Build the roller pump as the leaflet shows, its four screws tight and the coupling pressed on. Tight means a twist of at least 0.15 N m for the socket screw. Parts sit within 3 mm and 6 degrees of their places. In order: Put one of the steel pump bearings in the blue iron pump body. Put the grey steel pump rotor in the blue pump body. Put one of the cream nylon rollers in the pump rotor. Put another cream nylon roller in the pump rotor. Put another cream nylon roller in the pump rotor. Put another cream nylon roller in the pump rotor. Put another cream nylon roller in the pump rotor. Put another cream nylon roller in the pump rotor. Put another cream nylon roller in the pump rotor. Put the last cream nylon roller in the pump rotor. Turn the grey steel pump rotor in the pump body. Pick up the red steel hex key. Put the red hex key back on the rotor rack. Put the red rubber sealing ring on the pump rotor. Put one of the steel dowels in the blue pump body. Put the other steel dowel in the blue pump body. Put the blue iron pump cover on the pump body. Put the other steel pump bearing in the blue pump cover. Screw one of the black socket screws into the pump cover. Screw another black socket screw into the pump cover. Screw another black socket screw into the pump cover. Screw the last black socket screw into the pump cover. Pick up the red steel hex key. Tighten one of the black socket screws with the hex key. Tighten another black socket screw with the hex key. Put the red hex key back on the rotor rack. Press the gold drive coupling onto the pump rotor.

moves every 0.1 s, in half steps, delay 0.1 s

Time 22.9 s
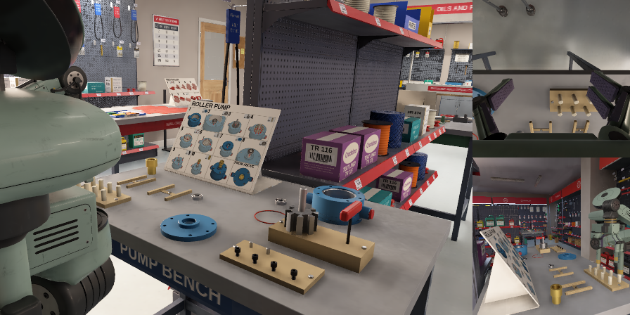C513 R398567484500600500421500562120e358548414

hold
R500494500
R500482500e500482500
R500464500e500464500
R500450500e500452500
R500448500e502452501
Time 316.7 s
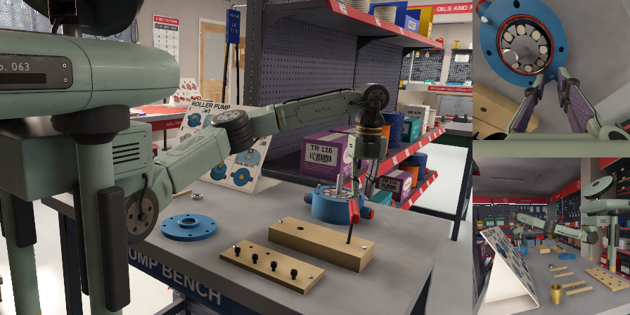C513 R587571488500600500600500507023e499535486

R487478480
R477484466
R465486455e468486516
R454486449499496502503
R434482454499490502500
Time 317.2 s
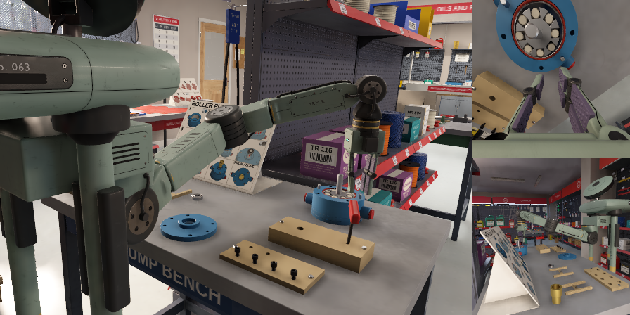C513 R580566479500600501600499508030e493532489

R418480466498484499504e432484532
R403476474498480499500
R396472478498476501504
R395472480497474503500e412478522
R390474483497472503505
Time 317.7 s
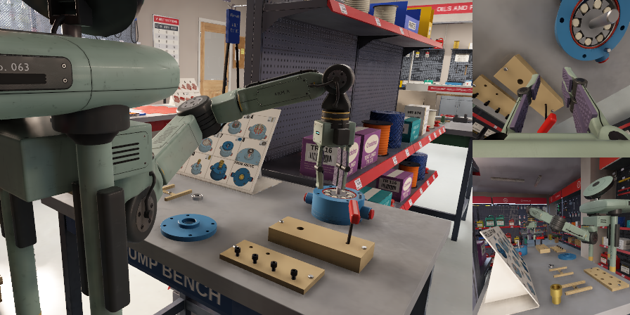C513 R555560472501600501596499527039e472527497

R391486487499472502500
R392502493499472502505e400496515
R388518499498470501500
R389526501497468503505e390512507
R391532504497468503500
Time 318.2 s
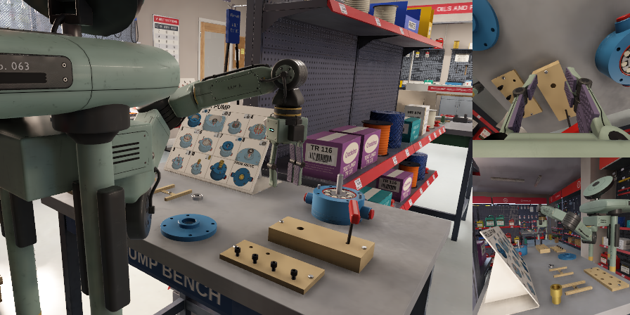C513 R526561470501600501586498551054e444527501

R390532506498468501505e385518494
R393532504498468501500
R393532502499470502504
R397528503499472502500e390528470
R401522505498472501500e386514454
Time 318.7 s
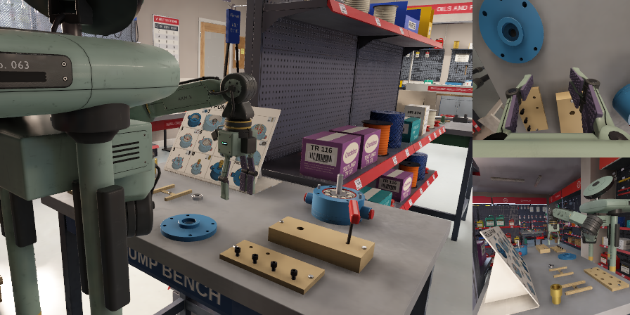C513 R497569471501600501568498573064e414533497

R413522504498478501500
R427524502499484502500e413508448
R438528497e422496444
R450526494499496502505
R462524495
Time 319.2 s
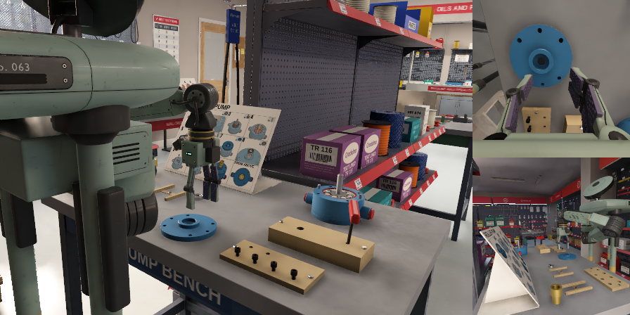C513 R479576471501600500558499581065e391536484

R471520498
R482512499499500502497e481510486
R488508499
hold
hold
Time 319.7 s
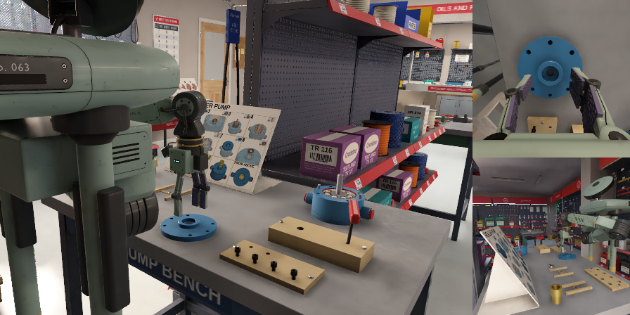C513 R474579470500600500558500581066e386540481

R500500500
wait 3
R500502500
R500504500
R502508501
R502512501500500500503
R501516498
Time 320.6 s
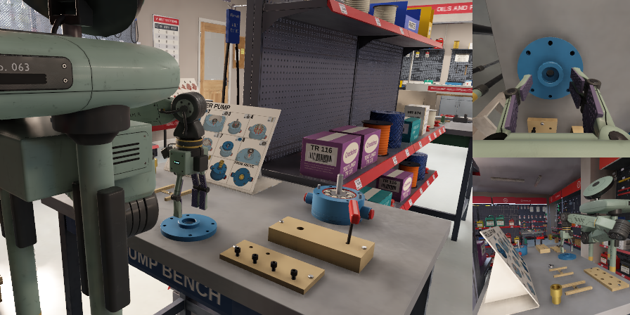C513 R474580471500600500558500582066e387540481

R501520498
R501522498500500500494
R501520498
R501516498
R501512498
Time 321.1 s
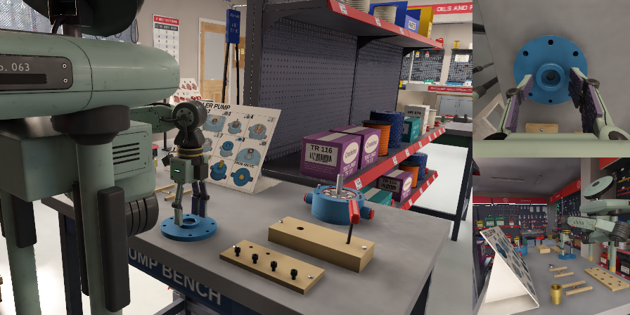C513 R474586470500600500558500582064e386543482

R501508498
R500504500
R500502500
hold
hold
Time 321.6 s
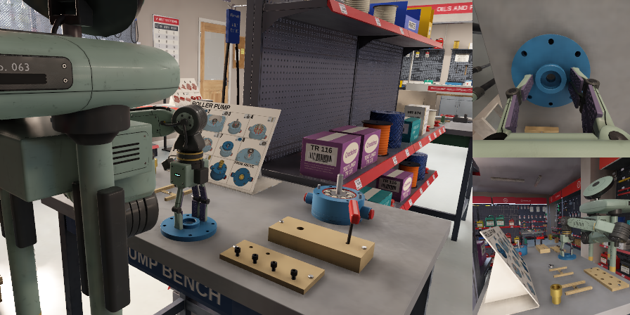C513 R474587470500600500558500581064e386544482

R500500500500500500494
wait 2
R498500501500500500504
hold
R500500500
hold
R500500500500500500460
R500500500500500500460
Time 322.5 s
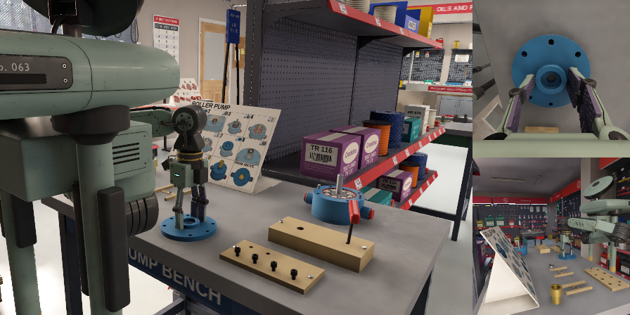C513 R474587470500600500558500581056e386544482

R502500501501500498460
R502500501501500498490e497496497
R500500500500500500490
R500500500500500500490
hold
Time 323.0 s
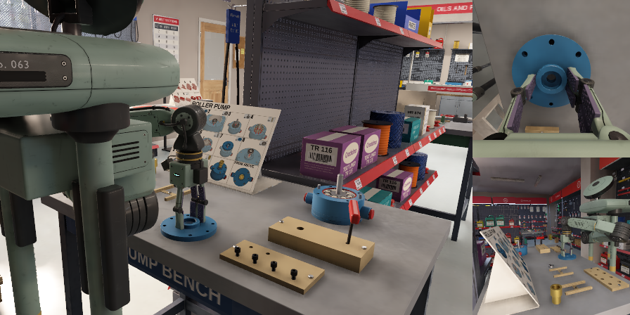C513 R474587470500600500558500581053e386543481

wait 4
R500498500
R500496500
R500492500
R500488500
R502482501
R502476501
R500476500
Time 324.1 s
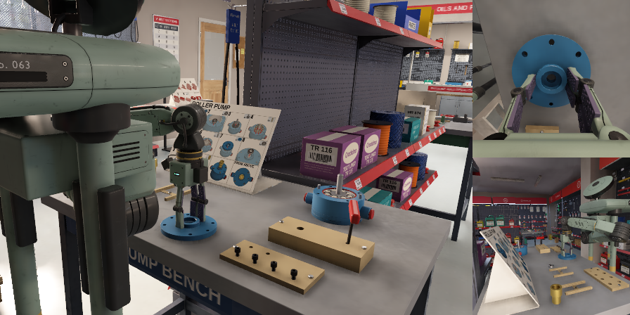C513 R474586470500600499558500581053e386542482

R500474500
R499478502
R500484500
hold
R500490500
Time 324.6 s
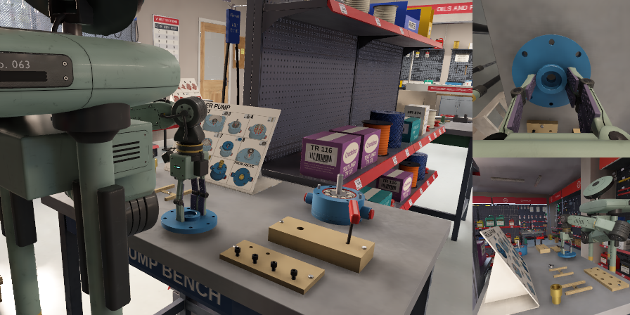C513 R474582470500600499558500581053e386541482

hold
R500492500
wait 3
R500490500
R502488501
R504484501
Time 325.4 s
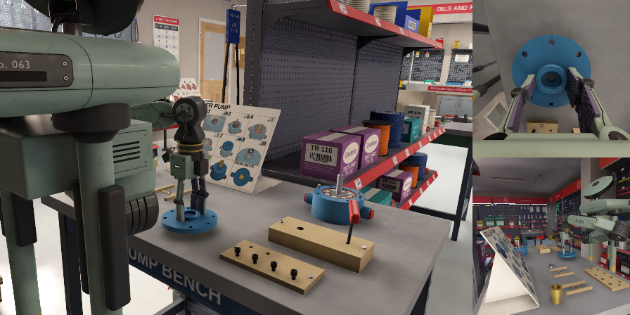C513 R475582470500600499558500581053e387541482

R506480502
R510474501
R512468501
R513464504e514476502
R515462506
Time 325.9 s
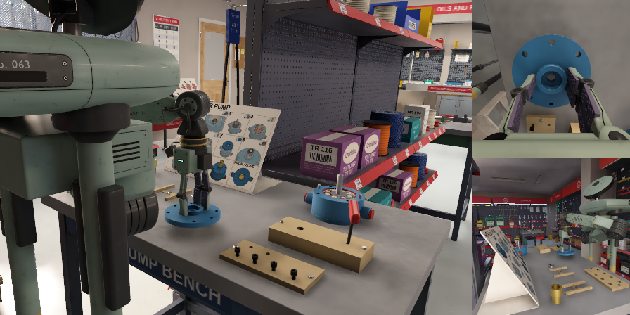C513 R477577471500600499558500581053e390537483

R519458506
R525454507
R533454509e532464511
R540454512
R550460514502502501500
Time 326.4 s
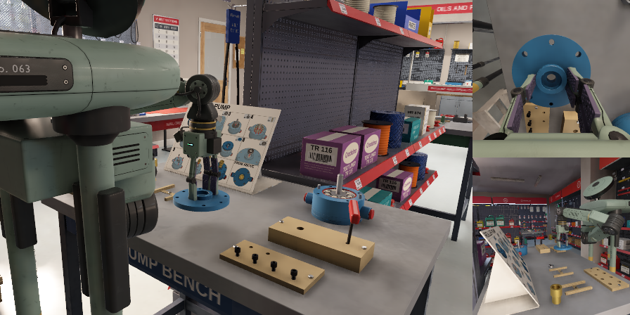C513 R484567473500600499558501581053e398529486

R560464515e558462521
R570470518
R574474519e567468520
R579476521501502498500
R579476523e578492527
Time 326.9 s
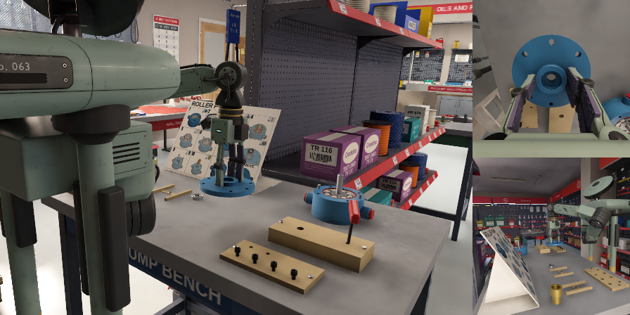C513 R502561478499600500559501581053e417521492

R577474520e583506530
R578474518501502498500
R576476518
R578476518e572484504
R575478520
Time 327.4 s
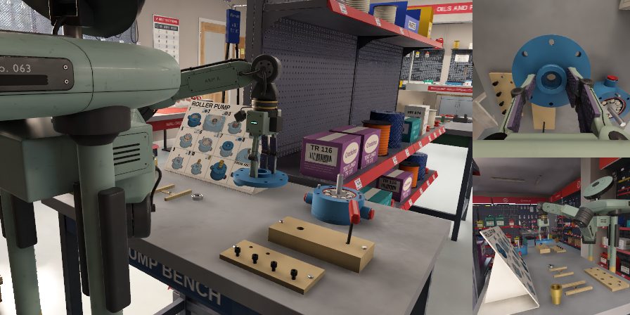C513 R523556483500600500560500580053e439520497

R575478522502502499500
R575476522e572490496
R575476522501502498500e571490492
R575476522
R577480522e575496484
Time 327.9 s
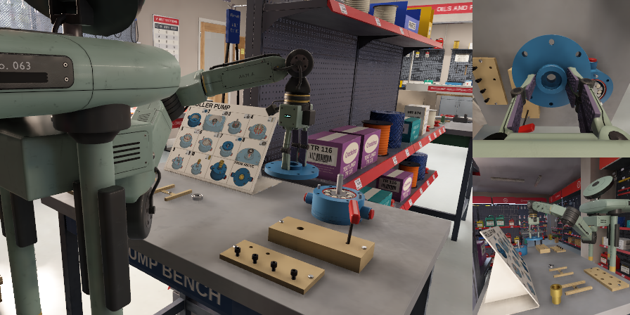C513 R543552489500600500561500579053e459518496

R573484521
R567488520
R559492519
R558494517e559504482
R554494516
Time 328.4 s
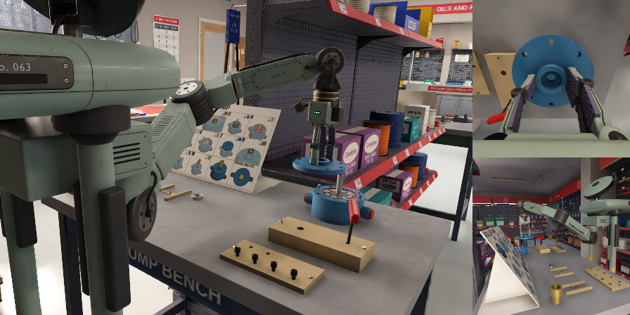C513 R562551495500600500561500579053e477520492

R548492514
R540492514
R532492511
R524496509e527502485
R517502505
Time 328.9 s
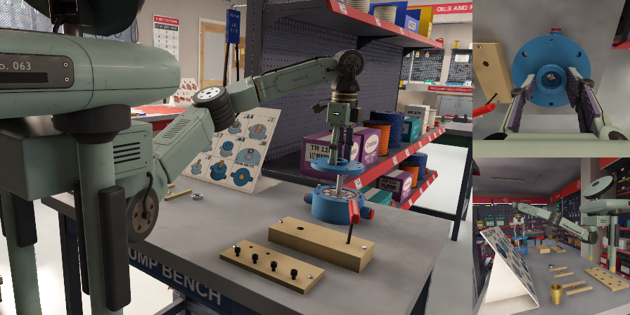C513 R573552499500600500561500579053e489522487

R508508502
R500506500
R498502501
R498496499
hold
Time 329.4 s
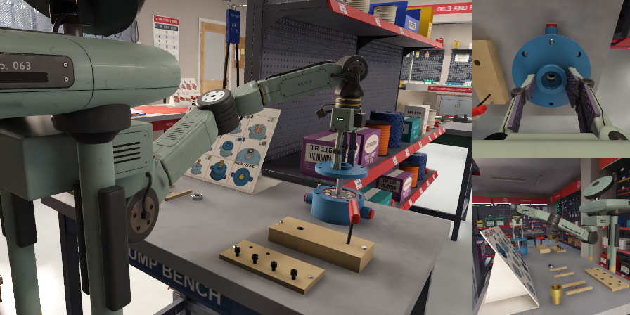C513 R575556500501600500561500579053e489523488

hold
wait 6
R499492498
R499494498
R499496498e499496498
R498498499
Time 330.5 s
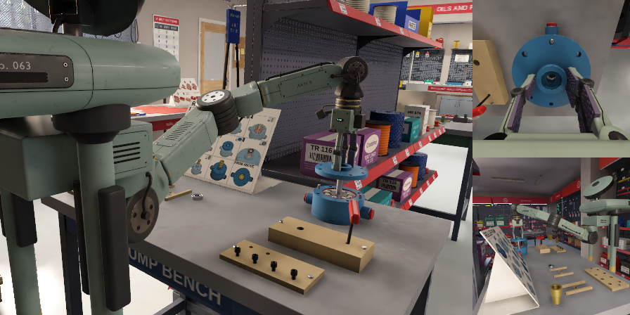C513 R575556499501600500561500579053e489523488

R498500499
R498502499
R499504498
R499506498
R499504498
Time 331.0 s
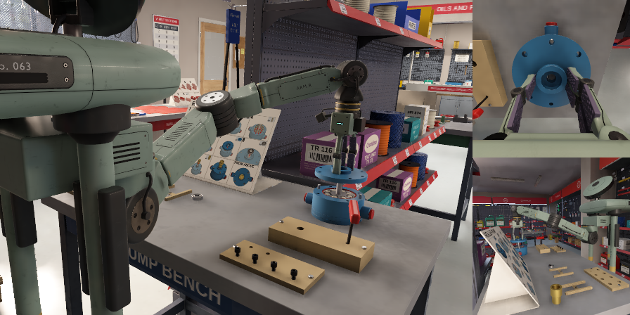C513 R575559499501600500561499579053e488525489

R499502498
R499504498
R499504498
R499504498e498500501
R499504498
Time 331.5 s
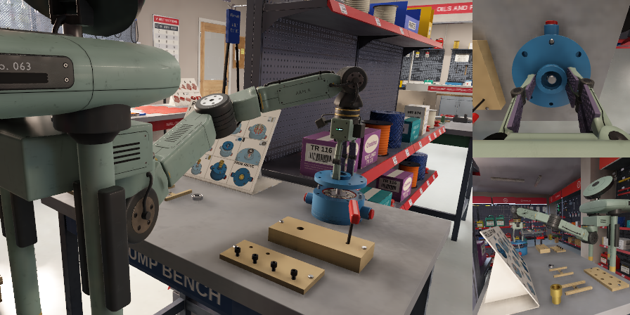C513 R575563499501600500561499579053e488526490

R499504498
R499502498
R499500498
R499498498
R499498498
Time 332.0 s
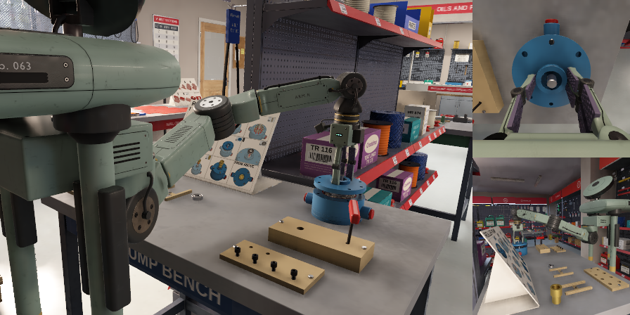C513 R575566499501600500561500579053e487528491

hold
R499494498
hold
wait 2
R498492499
R498494499
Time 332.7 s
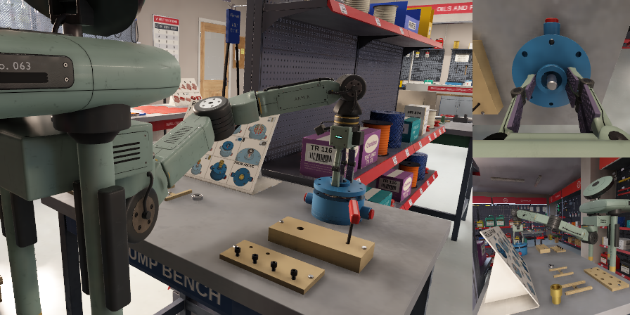C513 R575567499501600500561500579053e487528491

R498496499
R498496499
R498496499
hold
R498494499
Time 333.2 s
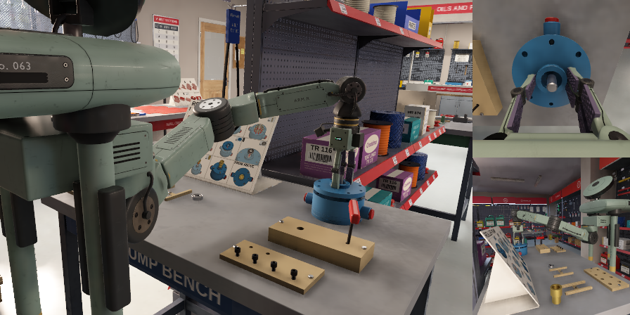C513 R575568499501600500561500579053e487529492

R498494499
R498494499e499496498
hold
hold
hold
